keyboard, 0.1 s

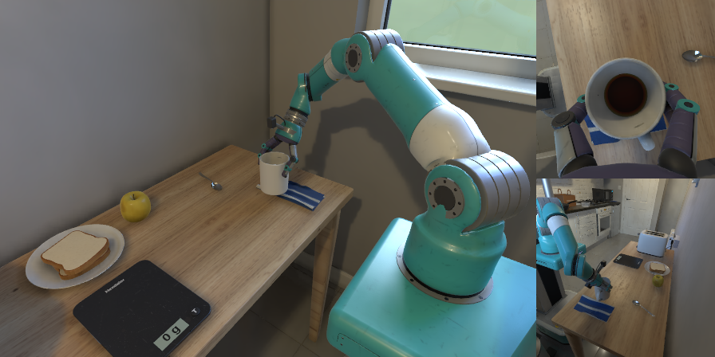R 15 451 771, -41 82 -39, -68 0 73, 69, tips 0 -43 122, 10 40 123, -10 41 123. Camera 564, 0 54 84, 100 0 0

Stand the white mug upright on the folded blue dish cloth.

> d14 f3 w10 x15
